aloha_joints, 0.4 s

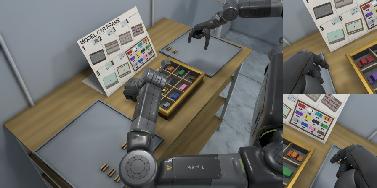R joints 61 107 -66 113 91 -41 29, 383 -492 153, 6 23 -97, 97 -25 0, 55, tips 15 -1 125, 15 94 126, 6 44 75, -10 40 66, -22 39 60. L joints 84 25 -80 103 55 -71 71, 502 -34 152, -6 -23 -97, -97 24 0, 54, tips 15 0 125, 15 -95 126, 6 -44 73, -10 -40 65, -21 -39 58. Torso joints 265. Base. Camera 206 600 868, 29 -64 -71, -92 -40 -1
[1.474, 0.428, -1.393, 1.804, 0.952, -1.239, 1.242, 0.56, 0.015, 0.000, 0.125, 0.015, -0.095, 0.126, 0.006, -0.044, 0.073, -0.010, -0.040, 0.065, -0.021, -0.039, 0.058, 1.068, 1.863, -1.152, 1.968, 1.591, -0.711, 0.504, 0.57, 0.015, -0.001, 0.125, 0.015, 0.094, 0.126, 0.006, 0.044, 0.075, -0.010, 0.040, 0.066, -0.022, 0.039, 0.060, 0.265, 0.000, 0.000, 0.000]

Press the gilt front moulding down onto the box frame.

done
